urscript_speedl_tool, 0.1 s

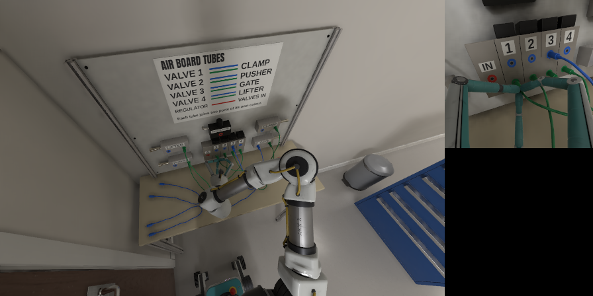R -25 741 487, -4 20 98, 79 61 -9, 3, tips 0 -4 168, 9 5 168, -9 5 168. Base. Head -16 53. Camera 862, 0 80 60, 100 0 0

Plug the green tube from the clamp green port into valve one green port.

speedl(in_tool([0.000, 0.001, 0.017, 0.00, 0.00, 0.00]), a=5)
rq_move(254)
set_thumb([0.000, 0.050, -0.035])
set_index([-0.061, -0.033, -0.041])
set_middle([0.060, -0.032, -0.040])
set_base([0.000, 0.000, 0.00])
set_head([0.00, 0.00])
